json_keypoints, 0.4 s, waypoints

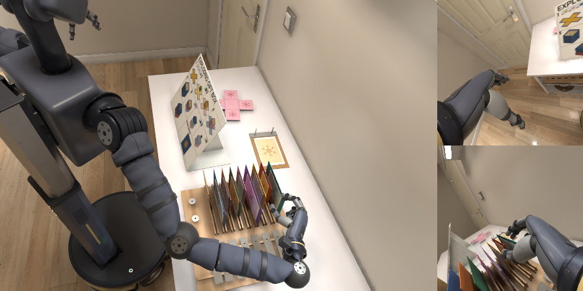R 319 -622 187, 34 86 -38, 93 -23 30, 33, tips 15 22 125, 23 71 126, 6 70 125, -10 40 66, -21 39 60. L 317 374 343, 0 0 -100, -100 0 0, 96, tips 15 12 123, 21 -106 124, 4 -106 125, -13 -107 122, -28 -104 102. Base. Camera -168 -729 1002, 50 38 -78, 66 -75 6
{"right": {"points": [278.2, -725.4, 232.0, 294.0, -615.8, 178.6, 343.0, -627.9, 194.6], "thumb": [15.0, 22.5, 124.7], "index": [23.5, 70.6, 125.5], "middle": [6.4, 70.4, 125.2], "ring": [-9.8, 40.1, 65.8], "little": [-21.3, 39.3, 59.6]}, "left": {"points": [317.3, 373.8, 462.5, 259.3, 373.8, 342.5, 375.3, 373.8, 342.5], "thumb": [15.0, 12.0, 123.1], "index": [21.1, -105.6, 124.2], "middle": [4.0, -106.2, 125.3], "ring": [-12.6, -106.9, 121.5], "little": [-28.1, -104.4, 102.2]}, "base": [0.0, 0.0, 0.000]}

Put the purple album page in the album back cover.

{"right": {"points": [197.2, -743.5, 162.7, 234.0, -627.7, 144.5, 279.8, -653.1, 153.0], "thumb": [15.3, 22.0, 125.0], "index": [23.4, 70.6, 125.5], "middle": [6.4, 70.1, 125.2], "ring": [-9.8, 40.5, 65.7], "little": [-20.8, 39.1, 59.2]}, "left": {"points": [317.2, 373.9, 462.5, 259.2, 374.0, 342.5, 375.2, 374.0, 342.6]}}
